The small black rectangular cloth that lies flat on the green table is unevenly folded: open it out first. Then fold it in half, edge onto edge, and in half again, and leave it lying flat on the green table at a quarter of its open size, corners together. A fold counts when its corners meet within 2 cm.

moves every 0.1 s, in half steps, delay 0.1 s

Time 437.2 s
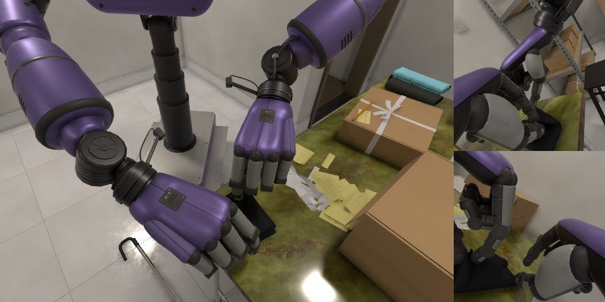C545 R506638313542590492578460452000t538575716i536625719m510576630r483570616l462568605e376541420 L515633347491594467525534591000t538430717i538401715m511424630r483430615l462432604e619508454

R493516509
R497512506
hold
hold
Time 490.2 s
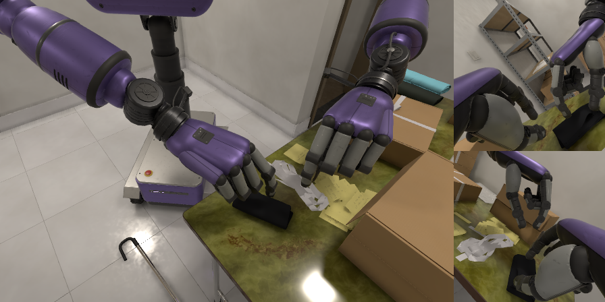C545 R516636351538592490579462452018t536568718i537648719m510576630r483570616l462568605e362525416 L556617346469586459550552569002t537435718i537389719m511424630r483430615l462432604e642532505

hold
hold
hold
hold
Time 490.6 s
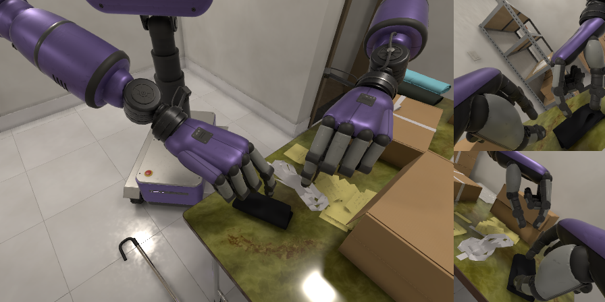C545 R515636351538592490579462452018t536568718i537648719m510576630r483570616l462568605e360527416 L556617346469586459550552569002t537435718i537389719m511424630r483430615l462432604e642532505

hold
hold
R497490502
R497480502
R496476500
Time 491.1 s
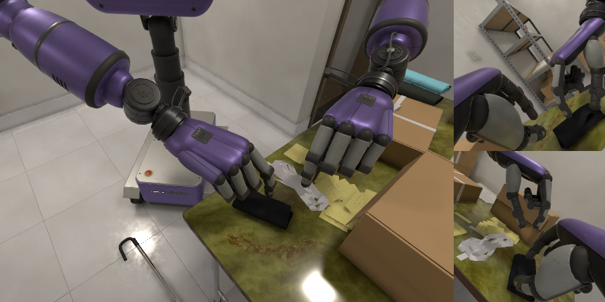C545 R515635351538592490579462452018t536568718i537648719m510576630r483570616l462568605e360526416 L556617346469586459550551569002t537435718i537389719m511424630r483430615l462432604e642532505

R497478502
R496480500
R496478498
R495478496 L505486516
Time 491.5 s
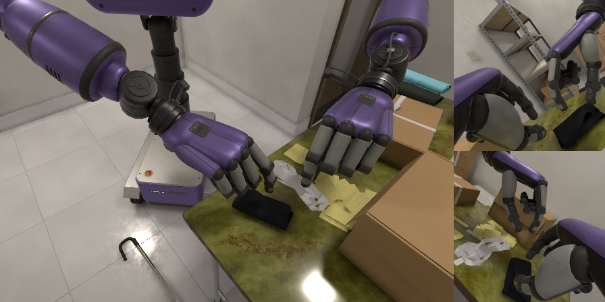C545 R514630350538592490579462452018t536568718i537648719m510576630r483570616l462568605e359521416 L556617346469586459550551569002t537435718i537389719m511424630r483430615l462432604e642532505

R498478497
R497478495
R495480496
R496488500
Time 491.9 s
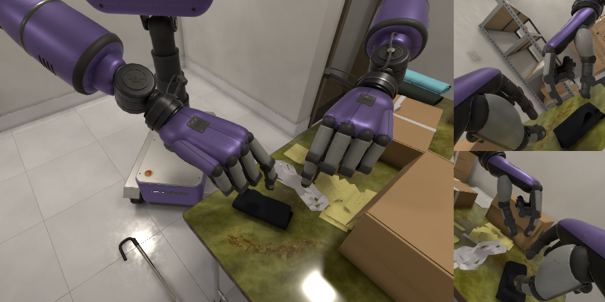C545 R514625349538592490579462452018t536568718i537648719m510576630r483570616l462568605e360516416 L556617346469586459550551569002t537435718i537389719m511424630r483430615l462432604e642532504

hold
R499500503
hold
Ri500491500
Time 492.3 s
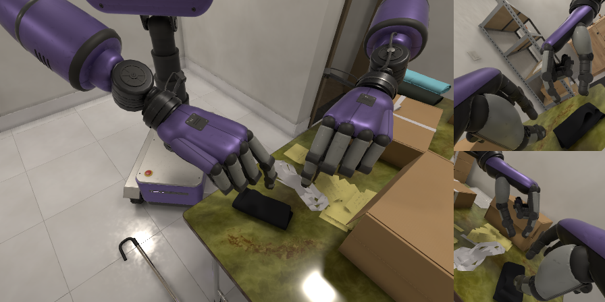C545 R513624348538592490579462452018t536568718i537648719m510576630r483570616l462568605e361514417 L556617346469586459550552569002t537435718i537389719m511424630r483430615l462432604e642532504

Ri502493501
Ri501493501
R499500503i501494501
Ri500492501
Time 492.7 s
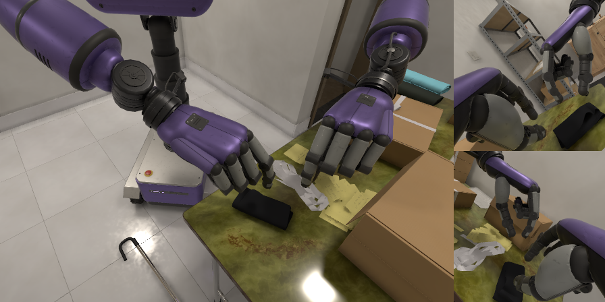C545 R513624348538592490579462452014t536568718i538640720m510576630r483570616l462568605e361514417 L556617346469586459550552569002t537435718i537389719m511424630r483430615l462432604e642532504

Ri500492500
Ri499491500
Ri499491499
Ri499492500
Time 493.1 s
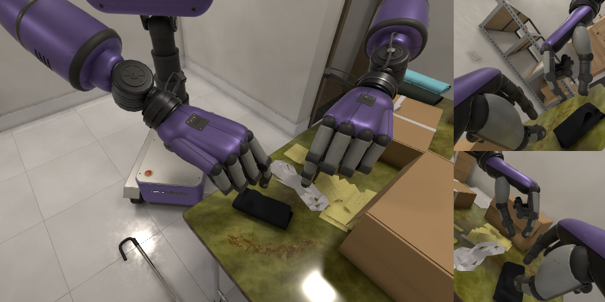C545 R513624348538592490579462452009t536568718i537629720m510576630r483570616l462568605e361514417 L556617346469586459550552569002t537435718i537389719m511424630r483430615l462432604e642532504

Ri500492499
Ri500493499
hold
hold
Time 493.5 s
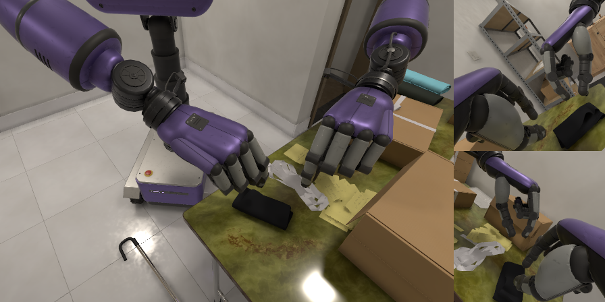C545 R513624348538592490579462452004t536568718i537619719m510576630r483570616l462568605e361514417 L556617346469586459550552569002t537435718i537389719m511424630r483430615l462432604e642532504

R497502506501500502500 L500492512
R495504508 L492500507501498497500
R495504508502500503500 L486504504
R493506509 L484504500
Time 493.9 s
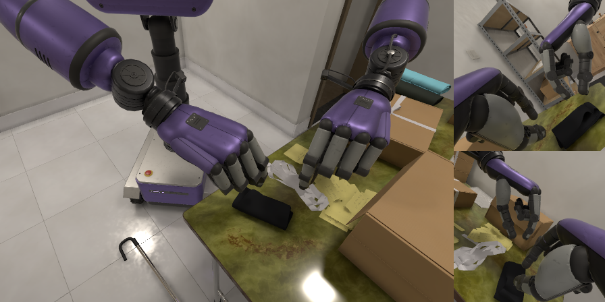C545 R513624349537592491580463452003t536568718i537618719m510576630r483570616l462568605e361513417 L554619345470586459550551570002t537435718i537389719m511424630r483430615l462432604e641530502

R494504510502500503500 L485506497
R494506513503498505500 L482508497500498500500
R494504510503498505500 L481510495
R494504510501500506500 L481510495
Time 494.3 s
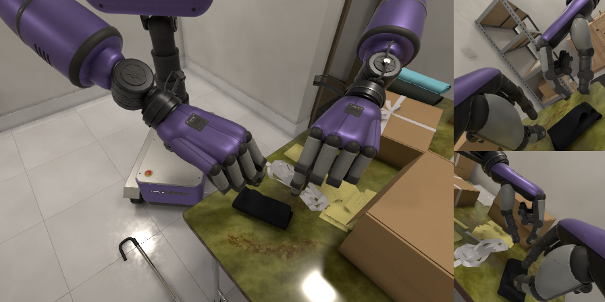C545 R512625350535593493581466452003t536568718i537618719m510576630r483570616l462568605e363510418 L550622343470587460550550571002t537435718i537389719m511424630r483430615l462432604e640528496

R494506510501500506500 L485508497
R495506508503500505500 L486504496497500499500
R495506508503500505500 L490508499
R496506509501500506500 L491510496
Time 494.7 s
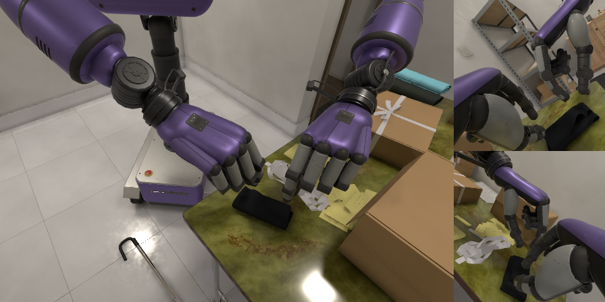C545 R511627351532595494582469451003t536568718i537618719m510576630r483570616l462568605e367505419 L545626341471587460550550571002t537435718i537389719m511424630r483430615l462432604e639528491

R496504509501500506500 L491510496
R496508509501500506500 L488514495
R496512509502500508500 L488518495
R499514510504498507500 L492522498
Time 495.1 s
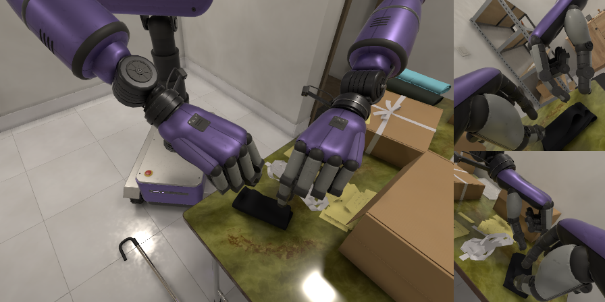C545 R510628353529596496583473451003t536568718i537618719m510576630r483570616l462568605e371501421 L543629339471587460550550571002t537435718i537389719m511424630r483430615l462432604e637527487

R501512509504500507500 L496520500e480484442
R500510507501500506500 L499516503e481484451
R500506504500500504500e541512511 L501508502e482484453
R499506505500500504500e535516507 L500506504
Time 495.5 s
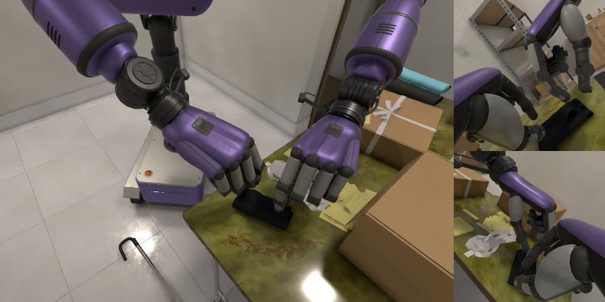C545 R510631354525597499584478451003t536568718i537617719m510576630r483570616l462568605e379498424 L542634339471586459550550570002t537435718i537389719m511424630r483430615l462432604e636525482

R500504504
hold
hold
hold
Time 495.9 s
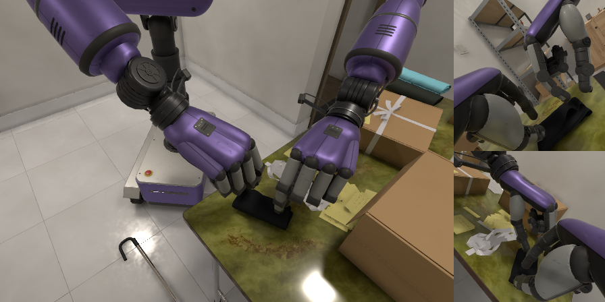C545 R510632354524597499585479451003t536568718i537617719m510576630r483570616l462568605e382497425 L542634339471586459550550570002t537435718i537389719m511424630r483430615l462432604e635525481

hold
L499500503
R498500504 L498500501
L498500501
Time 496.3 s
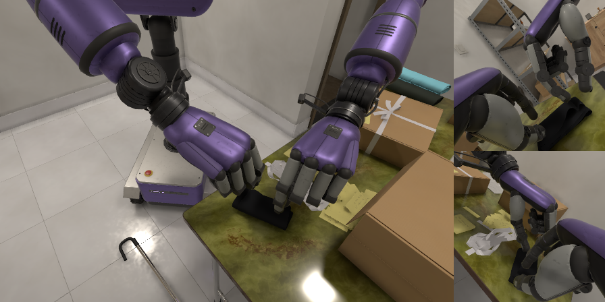C545 R510632354524597499585479451003t536568718i537617719m510576630r483570616l462568605e382497425 L542634339471587459550550570002t537435718i537389719m511424630r483430615l462432604e635525481

hold
hold
L498502504
L499508503e478484455
L499512503e480484449
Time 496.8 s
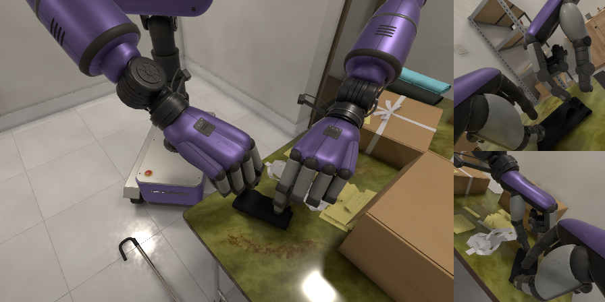C545 R510632354524597499585479451003t536568718i537617719m510576630r483570616l462568605e382497425 L541635339471587459550550570002t537435718i537389719m511424630r483430615l462432604e635525480

L498510501e479486452
L498508504e477482449
Re514522501 L500508504e479484452
hold
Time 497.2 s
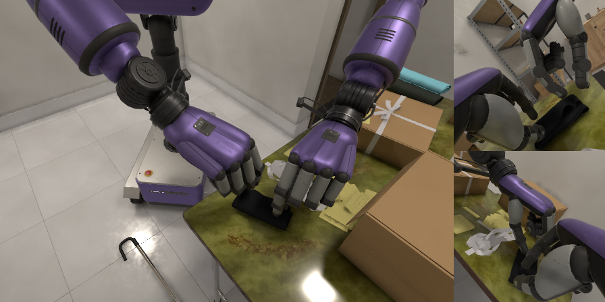C545 R510632354524597499585479451003t536568718i537617719m510576630r483570616l462568605e382497425 L541637339471586459550550570001t536434718i537389719m511424630r483430615l462432604e634523477

hold
hold
L499502503
hold
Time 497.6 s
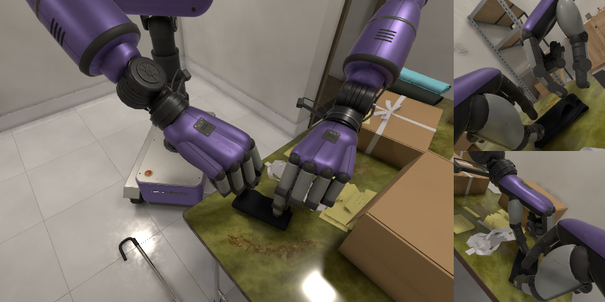C545 R510632354524597499585479451003t536568718i537617719m510576630r483570616l462568605e382497425 L541638339471586459550550570000t537433718i537389719m511424630r483430615l462432604e633522477

R498504501
R497508502 Le478484455
R496512505 L499504503
R495512503e500538488 L501504502e474480452
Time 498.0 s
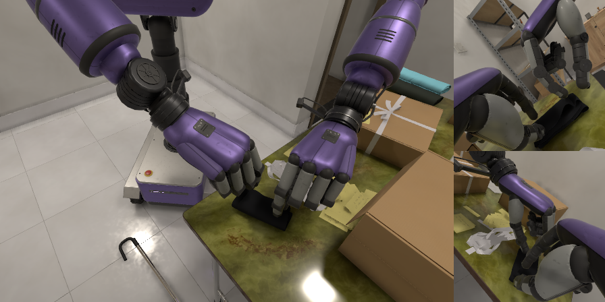C545 R510633354523597499585479451003t536568718i537617719m510576630r483570616l462568605e382498425 L541638339471586459550550570000t537432717i537389719m511424630r483430615l462432604e633521476

R493512504e496540489 L502506503e477476449
R494512506e499536491 L501506502t500503501e475478450
R496512505e505534492 L499506503e473480451
R498510504e506532494 Le473482451
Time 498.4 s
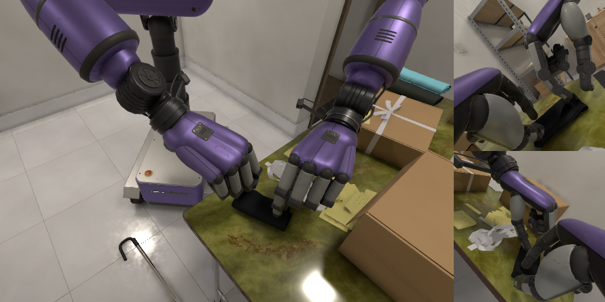C545 R509636355523597499585479451003t536568718i537617719m510576630r483570616l462568605e379501424 L541638339470586459550551570000t537431717i537389719m511424630r483430615l462432604e632518474

Re507528496 L502506503
hold
hold
hold
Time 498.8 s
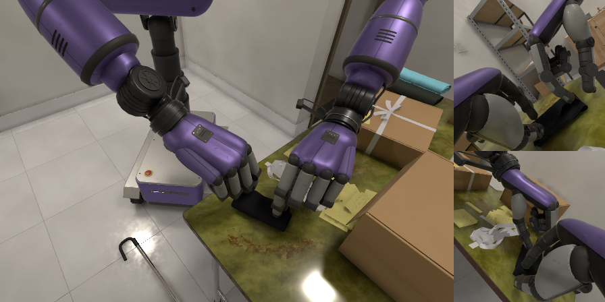C545 R509637355524597499585479451003t536568718i537617719m510576630r483570616l462568605e379502423 L541638339470586459550551570000t537430717i537389719m511424630r483430615l462432604e631516472

R495500503
R491500505
R490500506
R491500508
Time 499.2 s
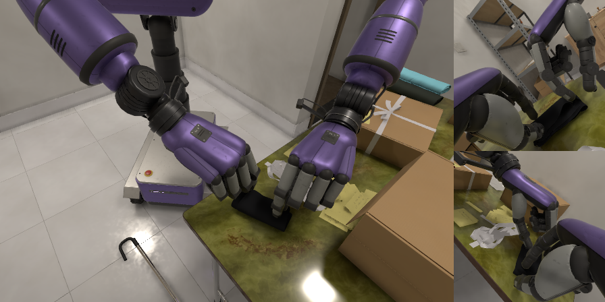C545 R507637355524597499585479451003t536568718i537617719m510576630r483570616l462568605e378502423 L541638339471586459550550570000t537430717i537389719m511424630r483430615l462432604e631516472

R491502508
R491502508
R490502506
R489500504
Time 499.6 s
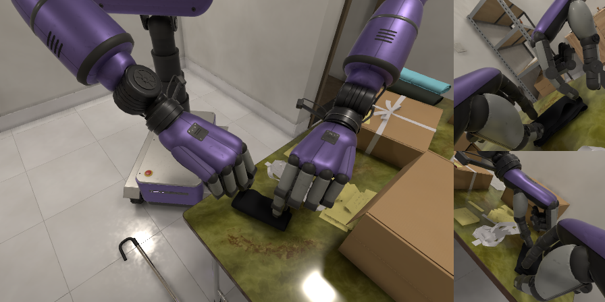C545 R506637357524597499585479451003t536568718i537617719m510576630r483570616l462568605e375502422 L541638339471586459550550570000t537430717i537389719m511424630r483430615l462432604e631516472

R493500504
hold
hold
hold
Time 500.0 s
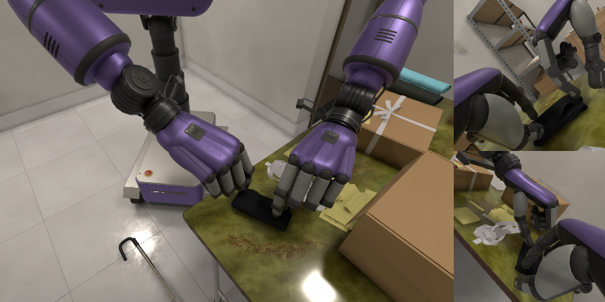C545 R505638357524597499585479451003t536568718i537617719m510576630r483570616l462568605e373502421 L541638339471586459550550570000t537430717i537389719m511424630r483430615l462432604e631516472

R497500502
R493502504
R490504506
R491504508
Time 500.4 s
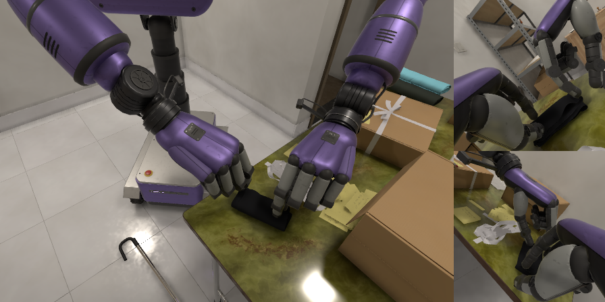C545 R504638357524597499585479451003t536568718i537618719m510576630r483570616l462568605e373502421 L541638339471586459550550570000t537430717i537389719m511424630r483430615l462432604e631516472

R492504507
R494504506
R495502503
hold
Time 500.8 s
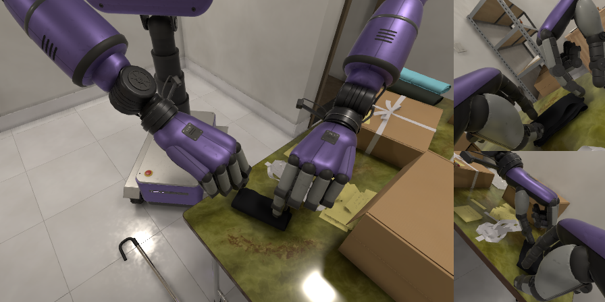C545 R502639358524597499585479451003t536568718i537617719m510576630r483570616l462568605e370503421 L541638339471586459550550570000t537430717i537389719m511424630r483430615l462432604e631516472

hold
hold
R499502503
R499504503
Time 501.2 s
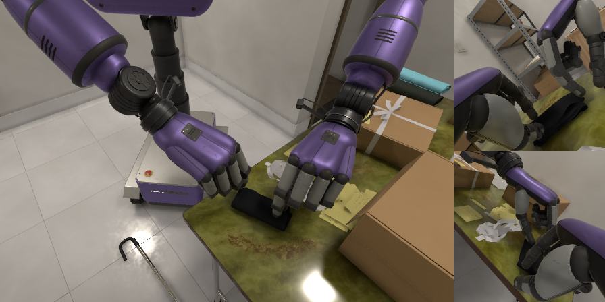C545 R502639358524597499585479451003t536568718i537618719m510576630r483570616l462568605e370503420 L541638339471586459550550570000t537430717i537389719m511424630r483430615l462432604e631516472

R499506503
R499506503
R498506504
R497506502
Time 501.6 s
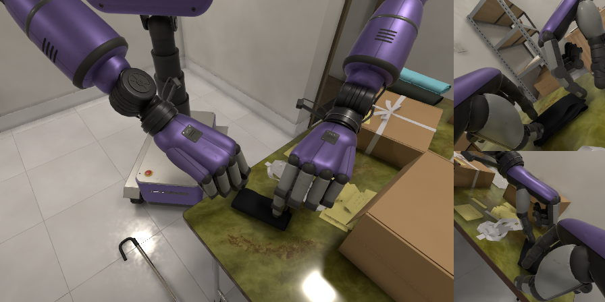C545 R502640358524597499585479451003t536568718i537618719m510576630r483570616l462568605e370504420 L541638339471586459550550570000t537430717i537389719m511424630r483430615l462432604e631516472

hold
hold
Rt500499500
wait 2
R499496503
R499494503
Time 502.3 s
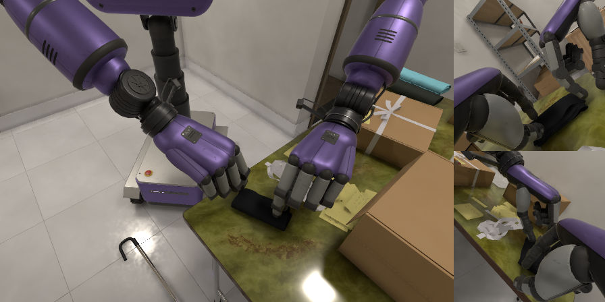C545 R502641358524597499585479451004t536567718i537617719m510576630r483570616l462568605e370504420 L541638339471586459550550570000t537430717i537389719m511424630r483430615l462432604e631516472

R498492504
R498492504
R498490504
R498490504
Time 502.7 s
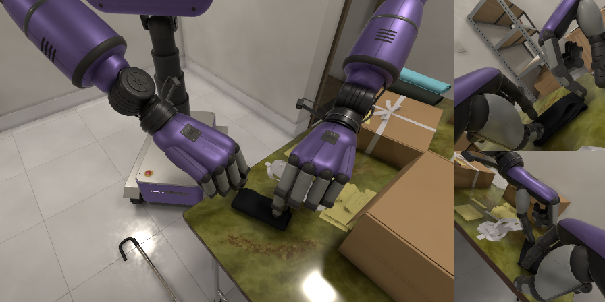C545 R502639358524597499585479451004t536567718i537617719m510576630r483570616l462568605e369503420 L541638339471586459550550570000t537430717i537389719m511424630r483430615l462432604e631516472

R498490504
R499490503
R498486501
R497480499
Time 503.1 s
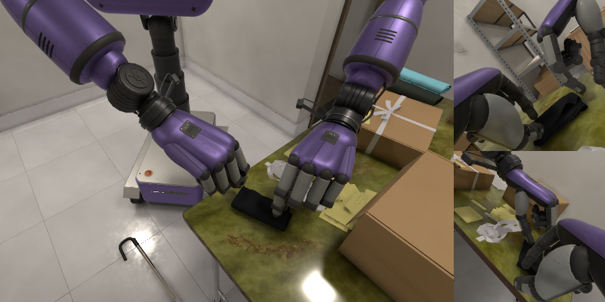C545 R502637359524597499585479451004t536567718i537617719m510576630r483570616l462568605e369501421 L541638339471586459550550570000t537430717i537389719m511424630r483430615l462432604e631516472

R496474500
R496472500
R497476499
R497482499
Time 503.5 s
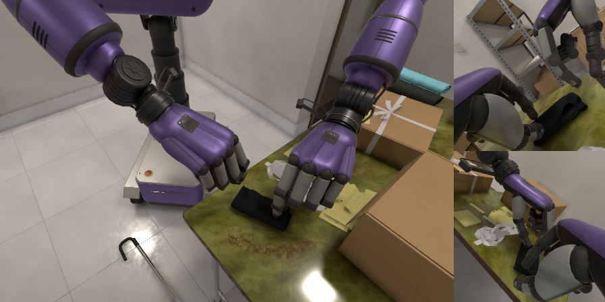C545 R501632358524597499585478451004t536567718i537617719m510576630r483570616l462568605e368497422 L541638339471586459550550570000t537430717i537389719m511424630r483430615l462432604e631516472

R498492501
R499496503
hold
hold
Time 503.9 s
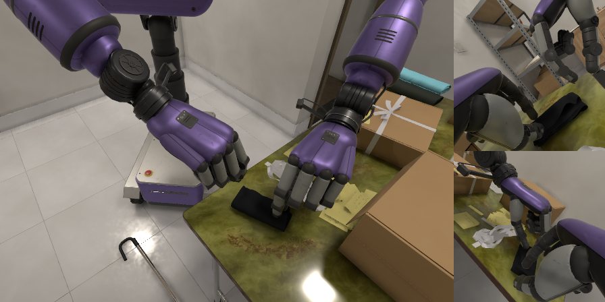C545 R501630358524597499585479451004t536567718i537617719m510576630r483570616l462568605e369494423 L541638339471586459550550570000t537430717i537389719m511424630r483430615l462432604e631516472

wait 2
L502498503e479490461
L502494503e476478459
L499488503e476474459
L499484503e479476464
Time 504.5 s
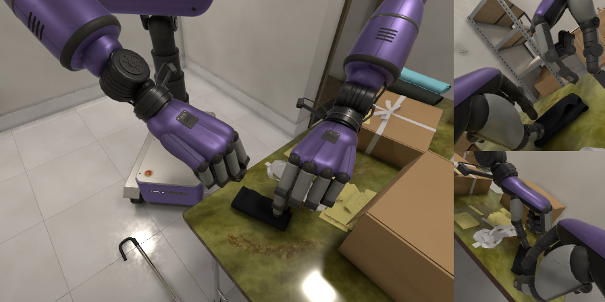C545 R501630358524597499585479451004t536567718i537617719m510576630r483570616l462568605e369494423 L541638339470586459550551570000t537432717i537389719m511424630r483430615l462432604e630515471

L501476502e481478467
L503478505
L506468506
L510456506
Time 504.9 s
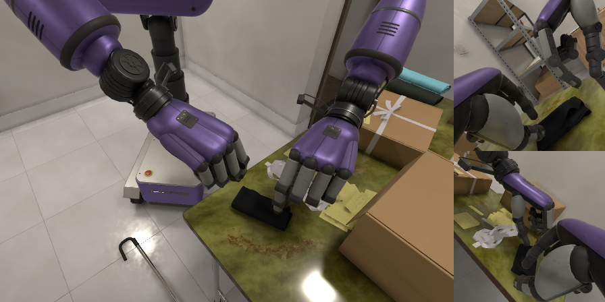C545 R501630358524597499585479451004t536567718i537617719m510576630r483570616l462568605e369494423 L541634339471586459550550570002t537435718i537389719m511424630r483430615l462432604e630512473

L518444510
L527440514e498470508
L542452517503500498500e495460508
L552466518507500496500e485444490
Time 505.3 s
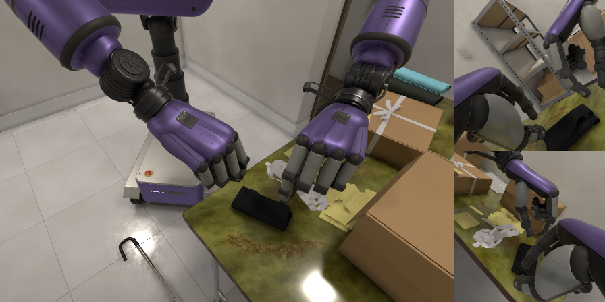C545 R501630358523597499585479451004t536567718i537617719m510576630r483570616l462568605e370494423 L544624340471586458550551570002t537435718i537389719m511424630r483430615l462432604e634511482

L560474518508500498500e475426473
L564472518509500495500e468412465
L567474523510500494500e460398459
L569474522510500494500e452394450
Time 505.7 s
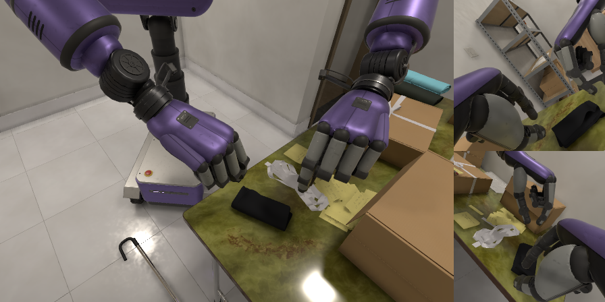C545 R501630358523597499585479451004t536567718i537617719m510576630r483570616l462568605e370494423 L555618344472587460551549571002t537435718i537389719m511424630r483430615l462432604e635503489

L562478519509502492500e451402448
L546484515e453422444
L528490509508500493500e461446446
L515494505
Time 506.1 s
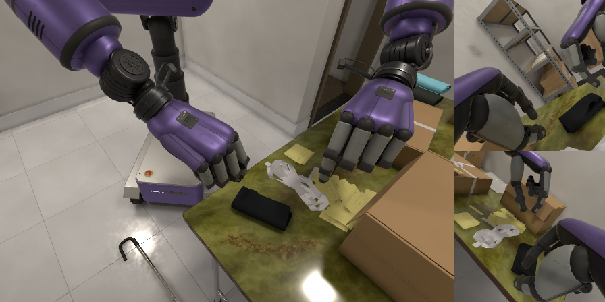C545 R501630358523597499585479451004t536567718i537617719m510576630r483570616l462568605e370494423 L567614348473589463552545572002t537435718i537389719m511424630r483430615l462432604e631489489

hold
hold
L501498506
hold
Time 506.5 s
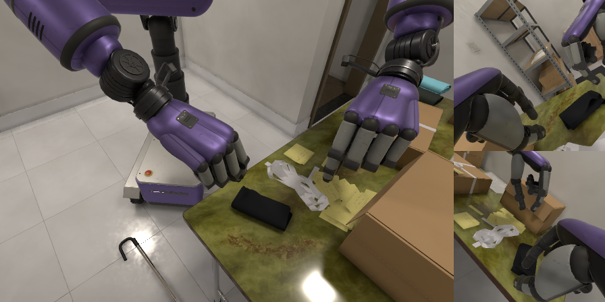C545 R501630358524597499585479451004t536567718i537617719m510576630r483570616l462568605e369494423 L569614348475590465553543574002t537435718i537389719m511424630r483430615l462432604e629485487

hold
L501494506
hold
hold
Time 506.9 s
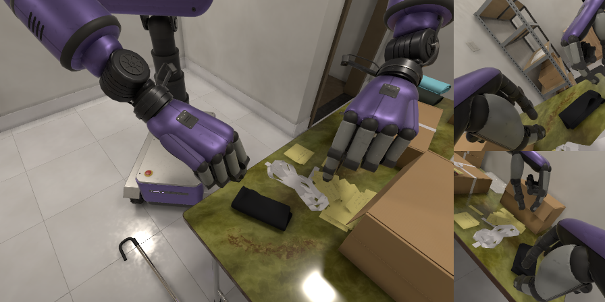C545 R501630358524597499585479451004t536567718i537617719m510576630r483570616l462568605e369494423 L568613348476591465553542574002t537435718i537389719m511424630r483430615l462432604e629484488

L502496503
hold
hold
R491496501 L498494504502494499500
R483494498499500498500 L491492505502488499500
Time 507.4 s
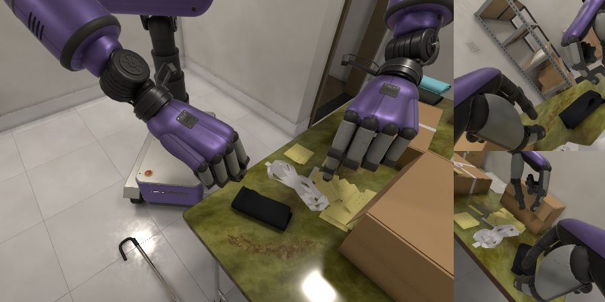C545 R501630358524597499585479451004t536567718i537617719m510576630r483570616l462568605e369494423 L569613348476591466553542574002t537435718i537389719m511424630r483430615l462432604e628484488

R476490495498502497500 L485490506502484499500
R474490495499502494500 L482490508503482498500
R475492494 L484488512503482498500
R475496494500500496500 L485488514502484499500
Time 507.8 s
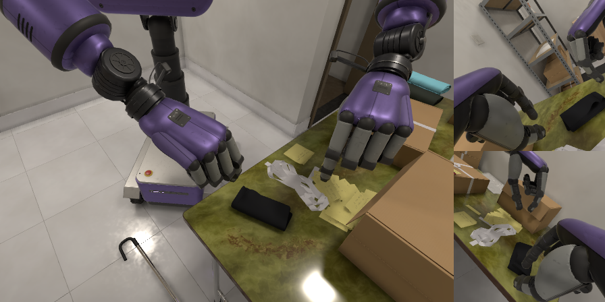C545 R497628357526597497584476451004t536567718i537617719m510576630r483570616l462568605e361495421 L566613349480592466544539581002t537435718i537389719m511424630r483430615l462432604e634492496

R476492495501500495500 L486490515502486499500e528608523
R474492495501500495500 L483492515502484499500e517602509
R469492490500500496500 L480490514503482498500e513614506
R468490489499500494500 L482490513502478496500e506632499
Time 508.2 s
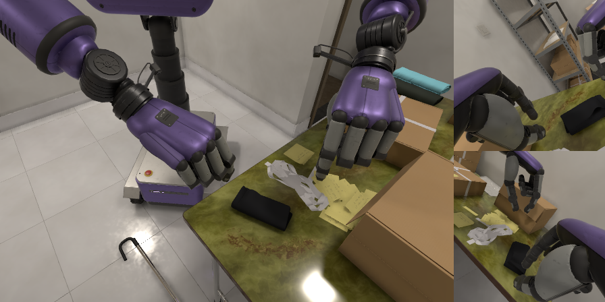C545 R492627355528596497583474451004t536567718i537617719m510576630r483570616l462568605e352498419 L562612349485593467534536587002t537435718i537389719m511424630r483430615l462432604e641515505

R468490489500500493500 L484496516502476496500e500644488
R463490485500500493500 L479500515502476496500e492696486
R460492484500500493500 L472504512503476498500e474744476
R462486478500500493500 L467500508504474500500
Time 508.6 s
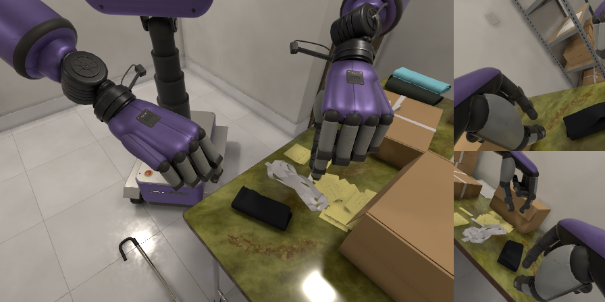C545 R485625352533594495581469451004t536567718i537617719m510576630r483570616l462568605e341502417 L558610349493594468518533593002t537435718i537389719m511424630r483430615l462432604e642533505

R457490479500500493500e467530496 L459504510506472499500
R453490472500500493500e470528497 L456500505506470499500
R453490467499502491500e475530496 L458502504509468499500
R455488466499502491500e478522499 L458504504511468498500
